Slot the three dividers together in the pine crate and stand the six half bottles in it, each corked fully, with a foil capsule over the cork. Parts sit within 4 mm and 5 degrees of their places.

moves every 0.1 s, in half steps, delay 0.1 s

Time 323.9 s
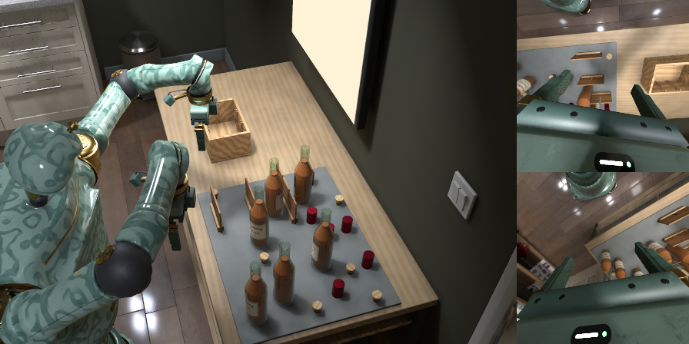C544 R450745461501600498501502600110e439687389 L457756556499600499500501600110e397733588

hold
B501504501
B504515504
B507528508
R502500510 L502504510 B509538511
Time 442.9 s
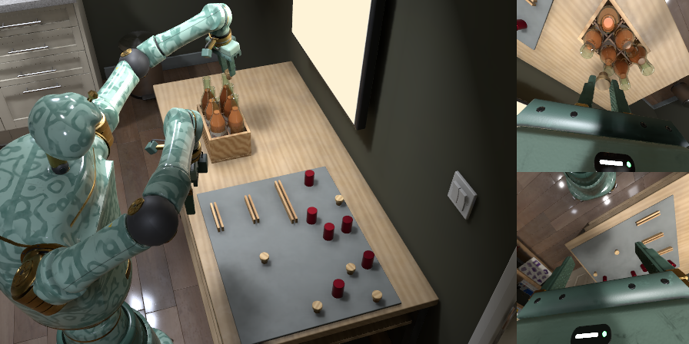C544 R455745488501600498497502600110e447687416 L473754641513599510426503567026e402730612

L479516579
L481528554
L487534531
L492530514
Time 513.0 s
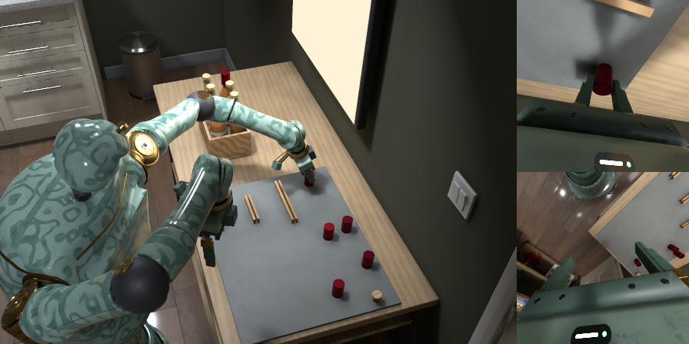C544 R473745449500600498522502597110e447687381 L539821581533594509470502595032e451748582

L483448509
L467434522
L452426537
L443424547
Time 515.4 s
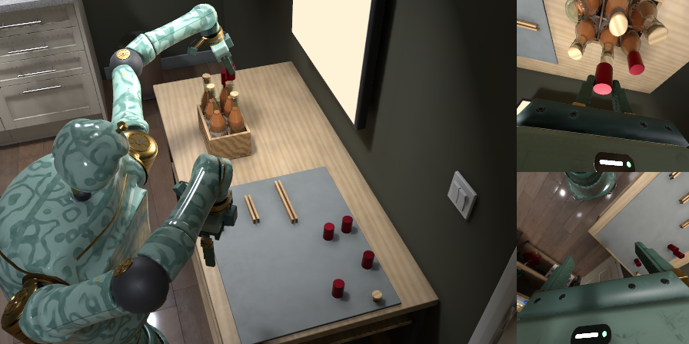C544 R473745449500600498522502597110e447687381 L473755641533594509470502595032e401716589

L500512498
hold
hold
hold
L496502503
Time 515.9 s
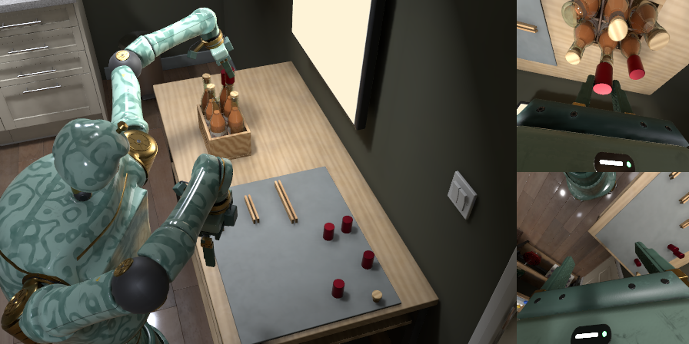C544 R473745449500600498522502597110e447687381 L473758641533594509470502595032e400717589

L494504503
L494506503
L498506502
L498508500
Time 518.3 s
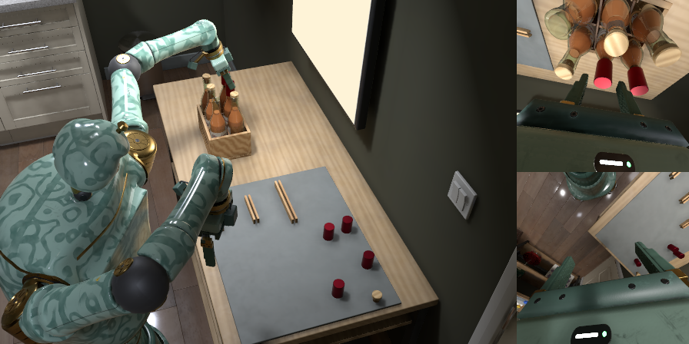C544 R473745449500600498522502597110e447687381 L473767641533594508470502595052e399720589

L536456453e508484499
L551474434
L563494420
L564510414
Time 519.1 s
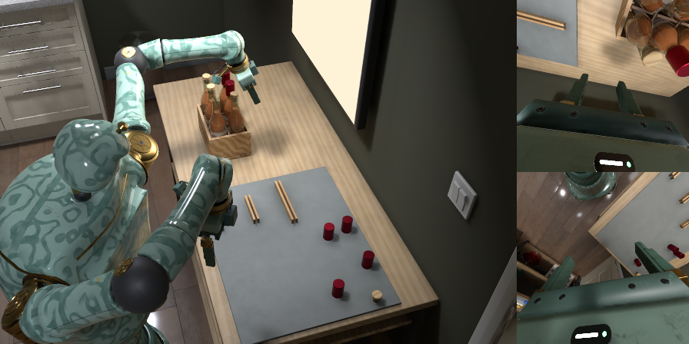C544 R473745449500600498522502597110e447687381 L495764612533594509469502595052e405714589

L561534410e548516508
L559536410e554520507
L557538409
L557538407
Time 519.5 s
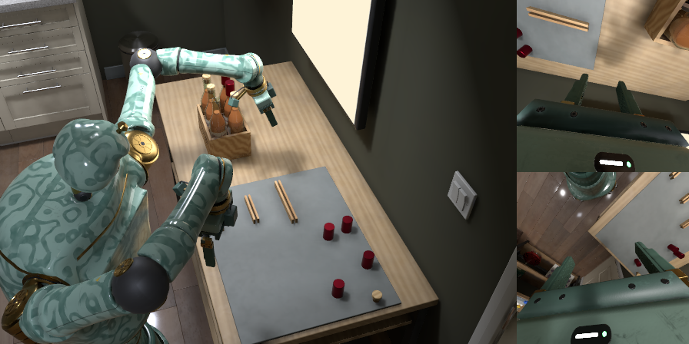C544 R473745449500600498522502597110e447687381 L508771592533594509470502595052e415716590

L555536409
L555536411
L555536411
L555538409
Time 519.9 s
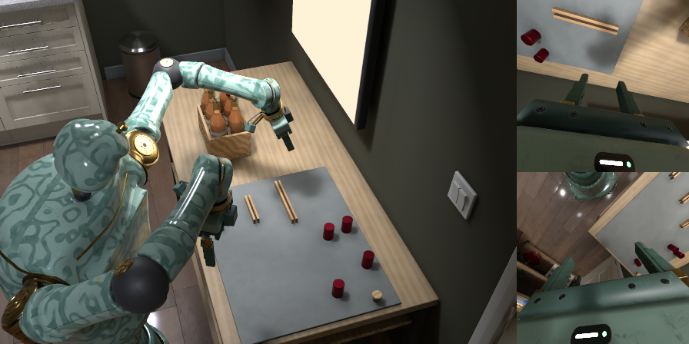C544 R473745449500600498522502597110e447687381 L520780573533594509470502595052e430725590

L557540409
L556540413500500500500
L555540411e581566455
L553542407
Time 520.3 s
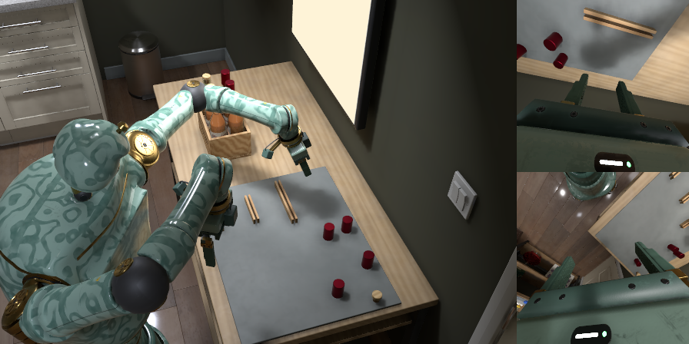C544 R473745449500600498522502597110e447687381 L533788553532594508469502595052e448741585

L549544410
L545550411
L542550415
L537550424
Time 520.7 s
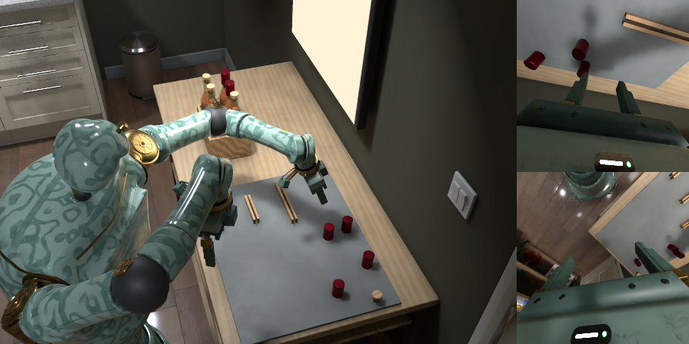C544 R473745449500600498522502597110e447687381 L543799534532594508469502595052e463753572

L528550442
L518548462
L509540482
L501528496
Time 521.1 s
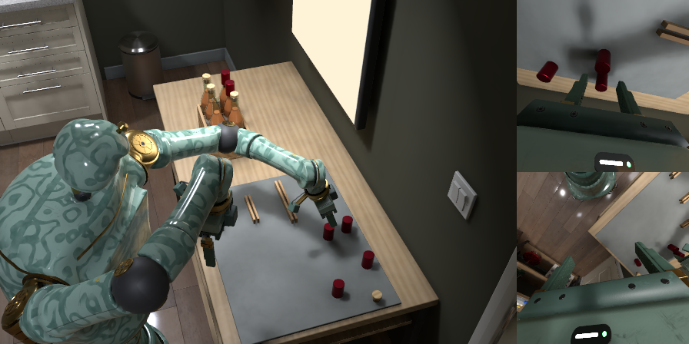C544 R473745449500600498522502597110e447687381 L549809522532594509469502595052e471761561

L498514500
L498504502
hold
hold
L500512500
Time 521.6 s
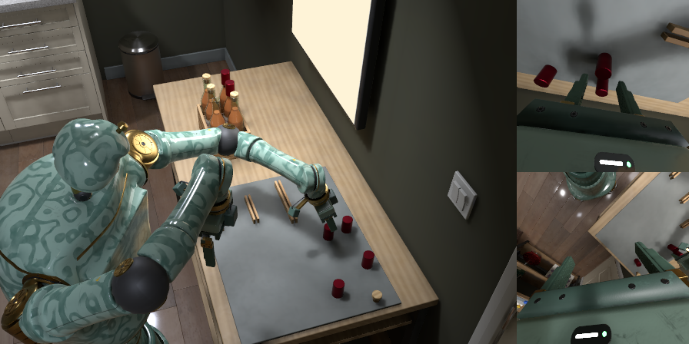C544 R473745449500600498522502597110e447687381 L549812522533594508470502595052e471763561

L502526500
L502536500
L500538498
L500532500
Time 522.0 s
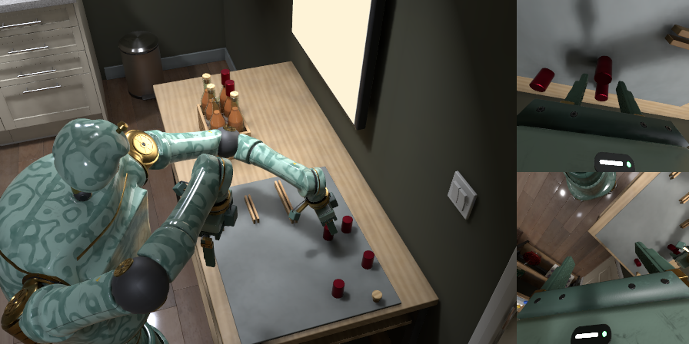C544 R473745449500600498522502597110e447687381 L550817522532594508470502595052e471765560

L500520500
hold
hold
hold
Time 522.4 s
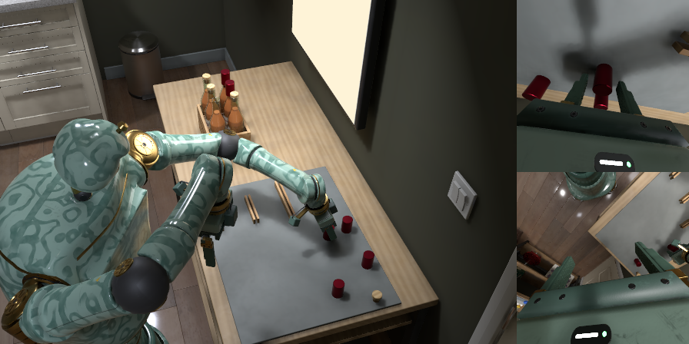C544 R473745449500600498522502597110e447687381 L550822522533594508470502595052e471767559

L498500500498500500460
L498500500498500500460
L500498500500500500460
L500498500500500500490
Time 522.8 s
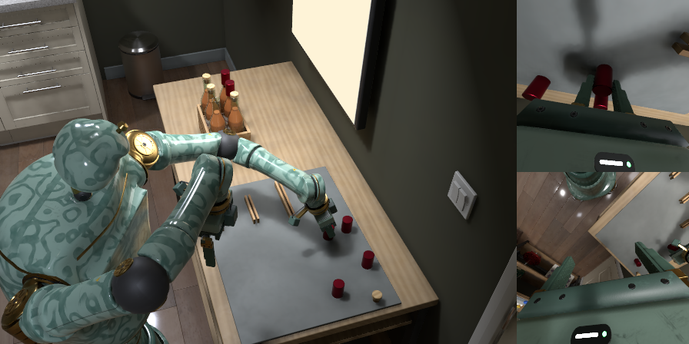C544 R473745449500600498522502597110e447687381 L550822522532594508470503595033e470767559

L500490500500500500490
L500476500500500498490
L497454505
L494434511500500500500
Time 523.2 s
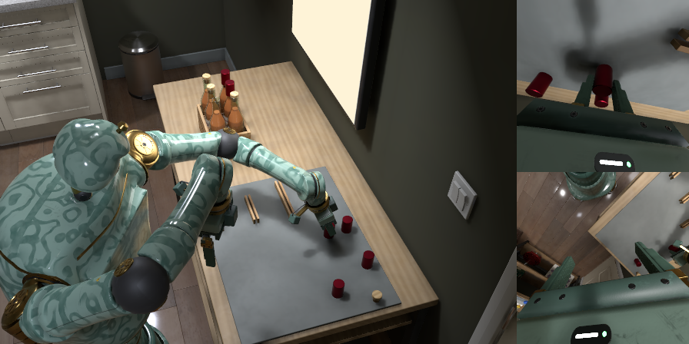C544 R473745449500600498522502597110e447687381 L550819522533594508470503595033e471766559

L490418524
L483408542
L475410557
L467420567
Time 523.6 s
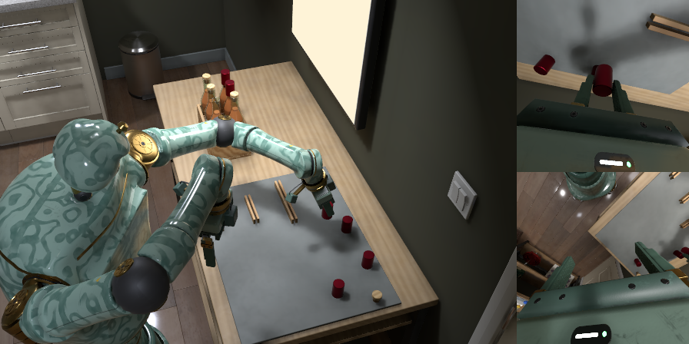C544 R473745449500600498522502597110e447687381 L547801529533594508470503595034e469758565

L464426573
L461434578
L458438583
L455442589
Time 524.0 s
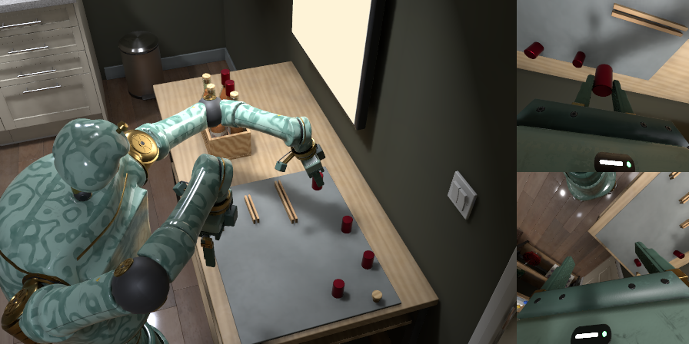C544 R473745449500600498522502597110e447687381 L539786545533594508470503595033e460748577

L455448591
L455452591
L455456591
L451462592
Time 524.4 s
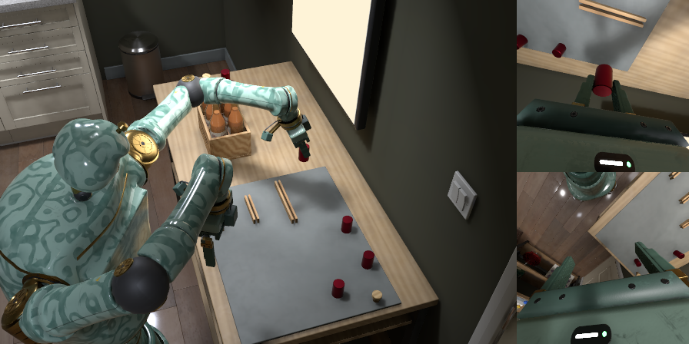C544 R473745449500600498522502597110e447687381 L530775564533594507470503595033e446737586

L449464592
L447466591
L447468589
L445466591e440468504
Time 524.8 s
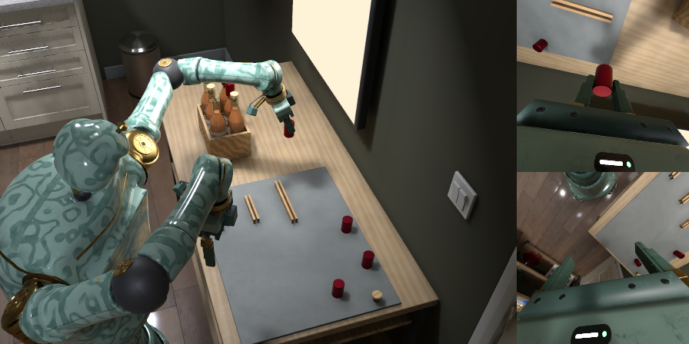C544 R473745449500600498522502597110e447687381 L519768584533594507470503595033e430725590

L443466591e443478502
L441470590
L438474588
L436474588
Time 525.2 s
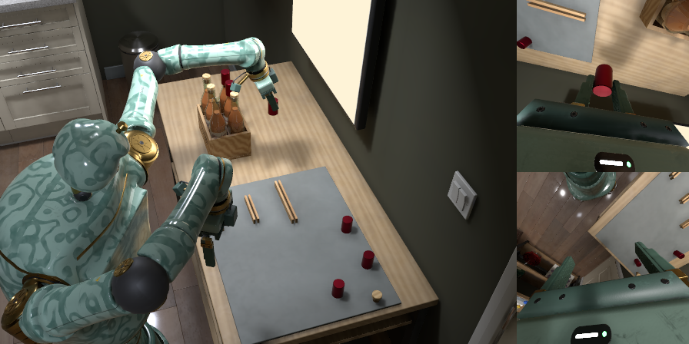C544 R473745449500600498522502597110e447687381 L507761603533594507470503595033e417719591

L434476589
L434476587
L431478581e471504499
L427480580
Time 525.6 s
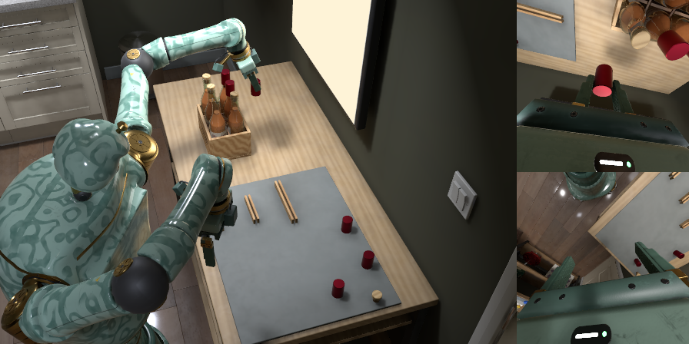C544 R473745449500600498522502597110e447687381 L493756622533594507470503595033e408716590

L420484577
L417484571
L412484566
L409486563
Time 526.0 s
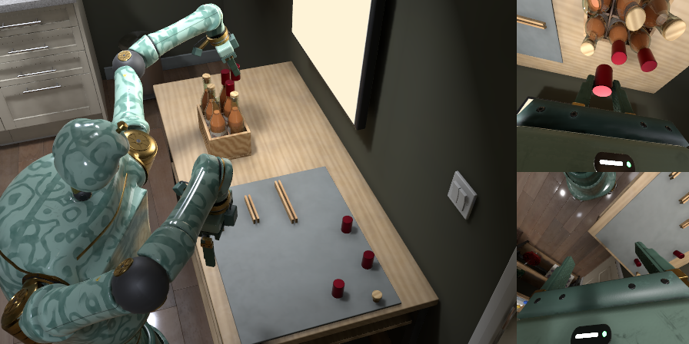C544 R473745449500600498522502597110e447687381 L476752638533594507470503595033e402717589

L411492558
L419502549
L433512536
L449522523
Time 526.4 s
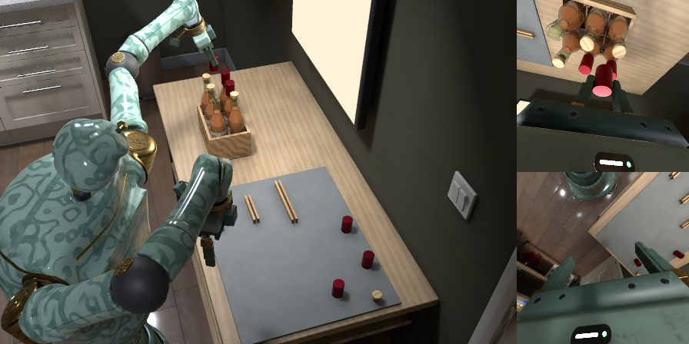C544 R473745449500600498522502597110e447687381 L457752650533594507470503595033e398718589

L470526511
L489526504
L498518500
hold
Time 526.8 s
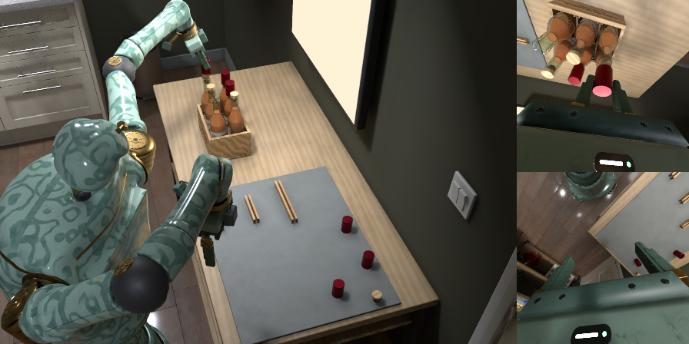C544 R473745449500600498522502597110e447687381 L452757652533594508470503595033e395721588

L500500498
hold
hold
L498504500
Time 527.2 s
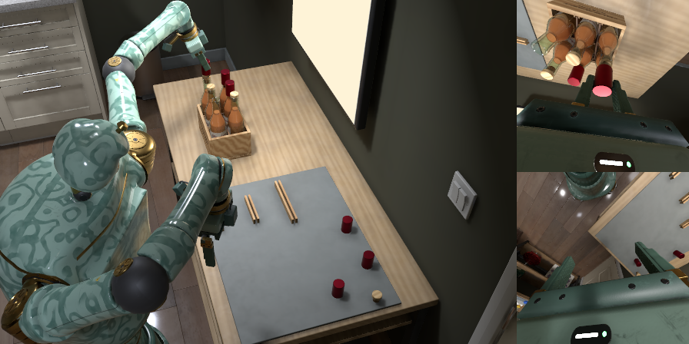C544 R473745449500600498522502597110e447687381 L452758652533594508470503595033e395722588

L496508499
L496508499
L498506500
L500506500
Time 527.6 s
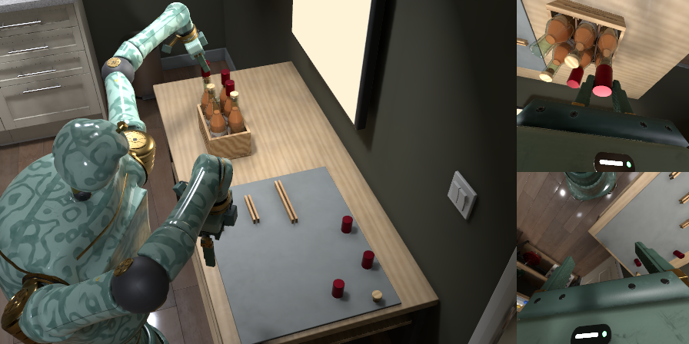C544 R473745449500600498522502597110e447687381 L451760652533594508470503595033e394722588

L500506500
L500506500
L500506500
hold
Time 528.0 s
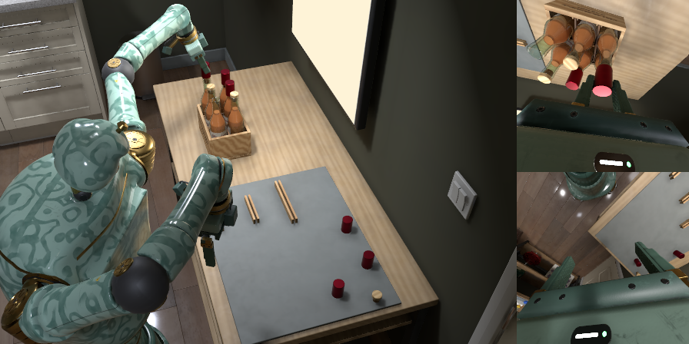C544 R473745449500600498522502597110e447687381 L452761652533594508470503595033e394723588

hold
hold
L498510498
L498520498
L500528500
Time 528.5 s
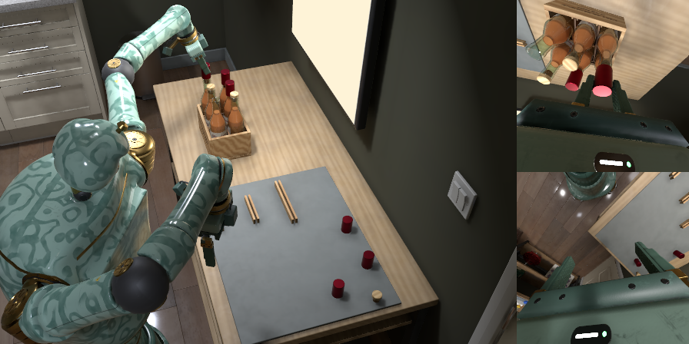C544 R473745449500600498522502597110e447687381 L452762652533594508470503595033e393724588

L500532502e498522500
L498532500e496524501
L498530498
L498524498
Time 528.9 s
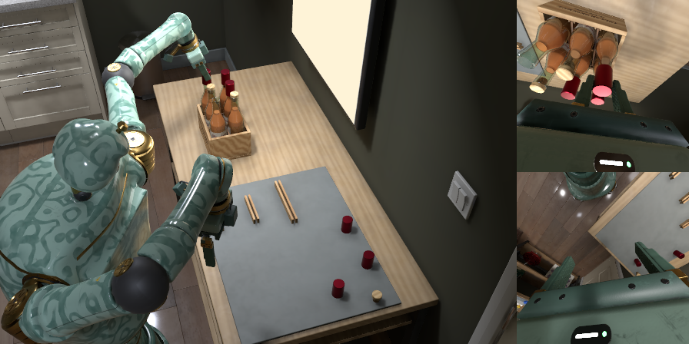C544 R473745449500600498522502597110e447687381 L452769652533594508470503595033e393728589

L498516500500500500519
L498506500
hold
hold
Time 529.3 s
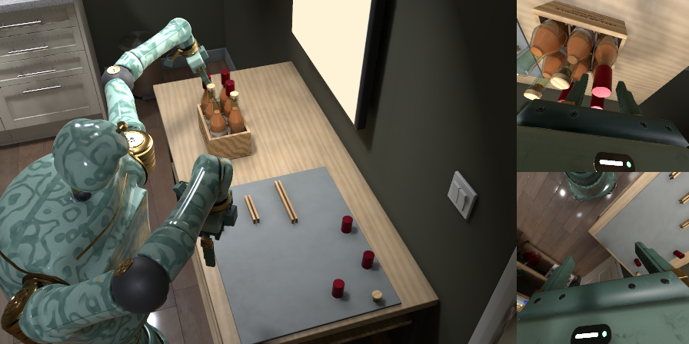C544 R473745449500600498522502597110e447687381 L451773652533594508470503595052e392730589

L500496498
L502484498
L504470497
L516452489
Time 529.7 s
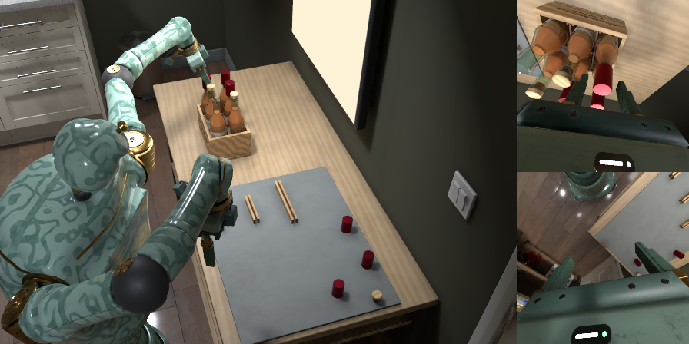C544 R473745449500600498522502597110e447687381 L452771652533594508470503595052e392729588

L533442478
L556448460
L574460444
L584478435500500500500
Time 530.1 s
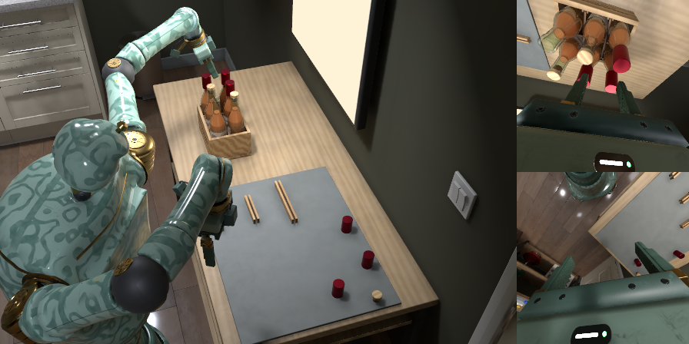C544 R473745449500600498522502597110e447687381 L461760646533594508470503595052e394723588

L583492429
L584502424
L582510425e527500505
L582516425e534504508
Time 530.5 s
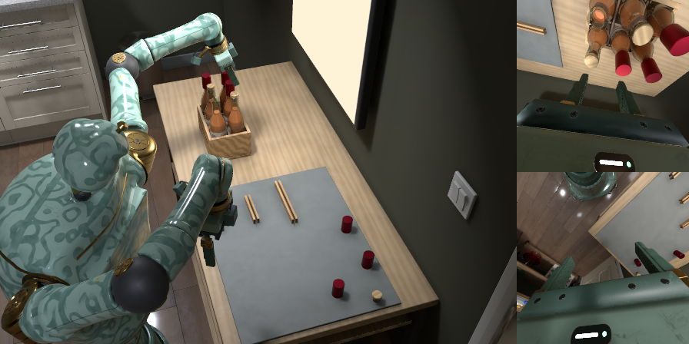C544 R473745449500600498522502597110e447687381 L479759631532594508469502595052e398719589

L578520425e538502508
L574522424e538502506
L573524420e546506506
L574526422e550508505
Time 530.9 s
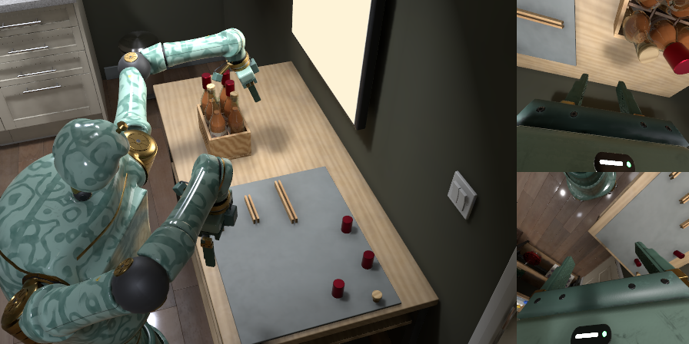C544 R473745449500600498522502597110e447687381 L496763614532594508469502595052e406719590

L574528424e556512504
L572534422e562520503
L569536421
L567536419
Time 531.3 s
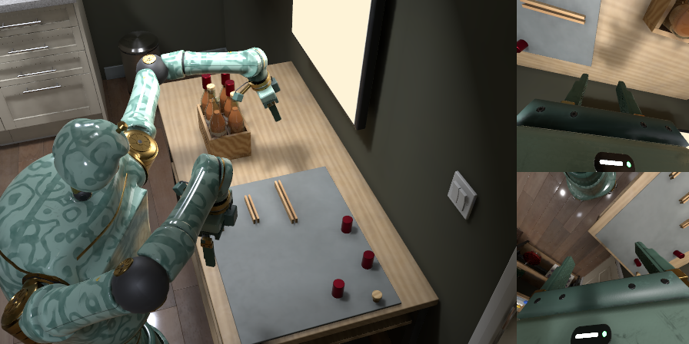C544 R473745449500600498522502597110e447687381 L512770597532594508470503595052e418722591

L567534419
L567536421
L568536423
L566538423
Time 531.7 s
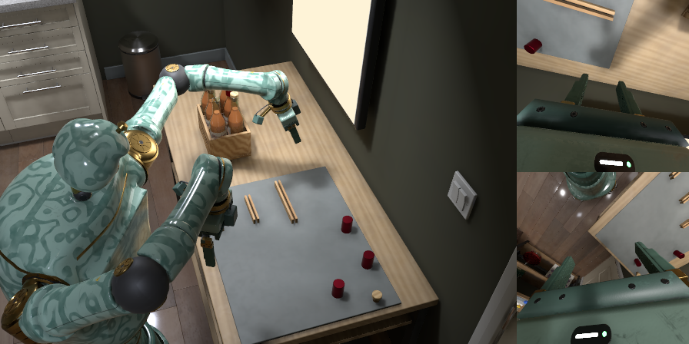C544 R473745449500600498522502597110e447687381 L526778580532594508469503595052e434730590

L565540422502500500500
L565540420
L562542416
L560542416
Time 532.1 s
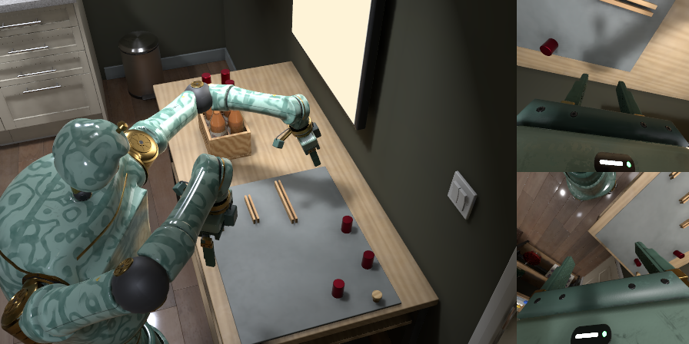C544 R473745449500600498522502597110e447687381 L541787563532594508469502595052e451741583

L559540419e566534448
L557542419
L557544419
L555546421
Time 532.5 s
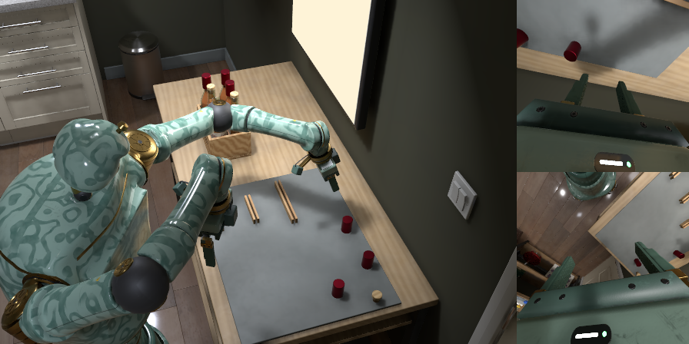C544 R473745449500600498522502597110e447687381 L553797545532594508469502595052e466749571

L552546426
L539546442
L524546461
L511538482
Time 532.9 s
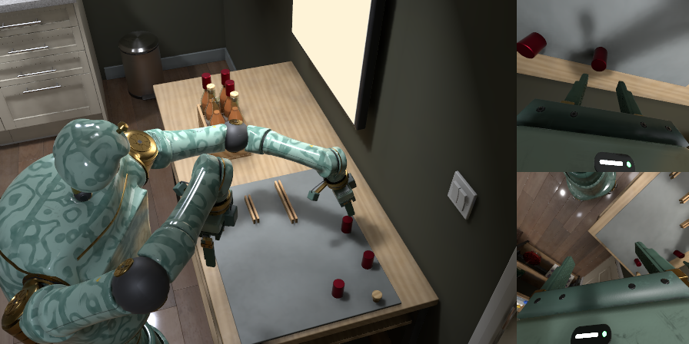C544 R474745449500600498522502597110e447687381 L563807531532594509469502595052e477756556

L504526497
L500514502
hold
hold
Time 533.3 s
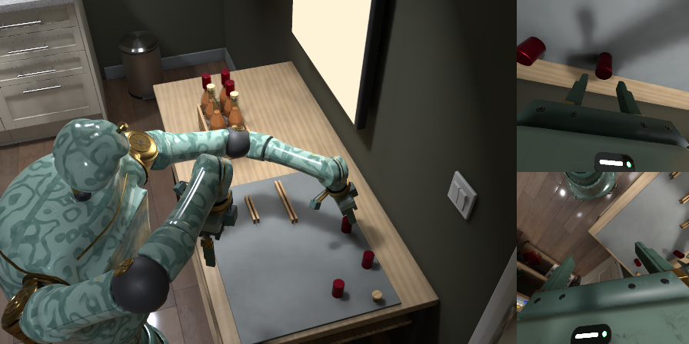C544 R473745449500600498522502597110e447687381 L564813529532594508469502595052e479758553

L498498502
hold
hold
L500510498
L497524496
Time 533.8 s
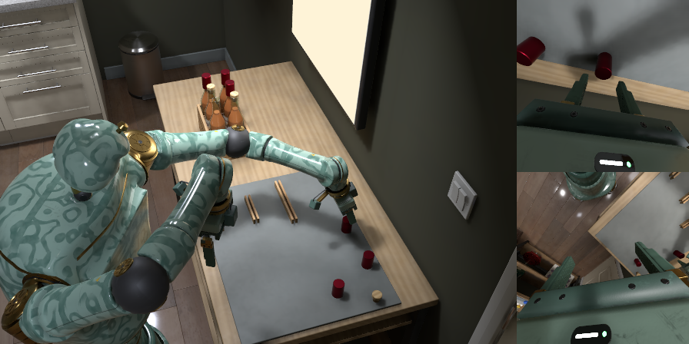C544 R473745449500600498522502597110e447687381 L564812530532594508470502595052e478758553

L497534496
L498536498
L498528500
L498518500
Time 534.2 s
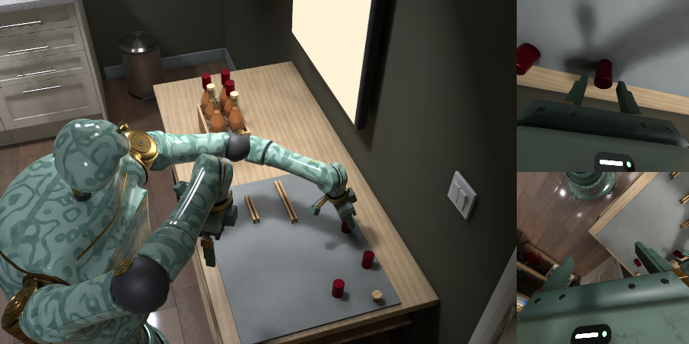C544 R473745449500600498522502597110e447687381 L564819529532594508470502595052e478761552

L500508500
hold
hold
L498498498500500498460
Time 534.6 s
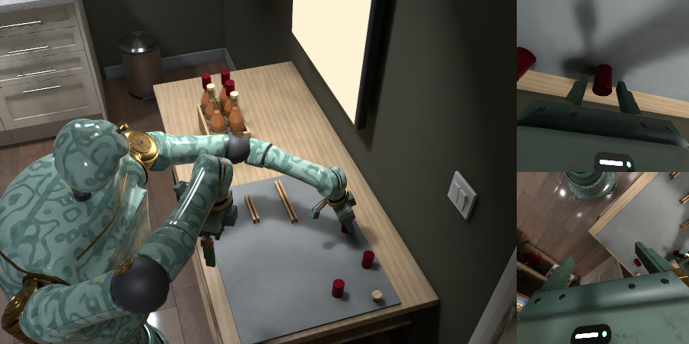C544 R473745449500600498522502597110e447687381 L564822529532594509469502595052e478762551

L498498500500500500460
L500498500500500500463
L500498500
L498496500
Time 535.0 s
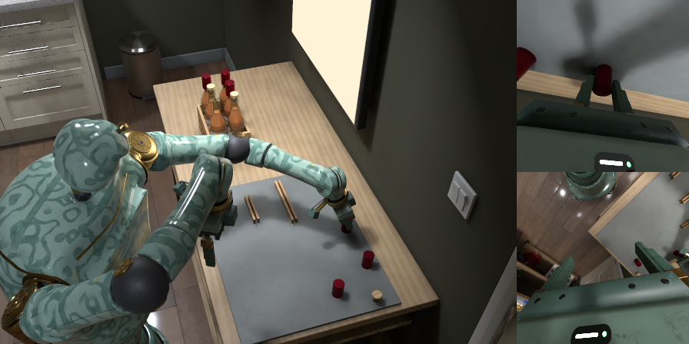C544 R473745449500600498522502597110e447687381 L564822529533594508469502595033e478762551

L498484500
L497468505
L485452519
L471438533
